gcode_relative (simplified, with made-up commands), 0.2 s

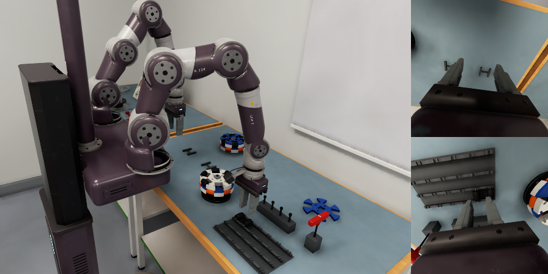R 341 -315 76, -1 2 -100, -5 100 2, 30. L 356 186 163, 0 0 -100, 1 100 0, 70. Base. Camera -246 -859 669, 54 73 -41, 81 -58 4

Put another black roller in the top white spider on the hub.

T1 G91 G1 X0.3 Y-5.7 Z-16.5 A-0.1 B0.1 C-2.2 S30.3
T2 G91 G1 X0.1 Y-0.3 Z0.0
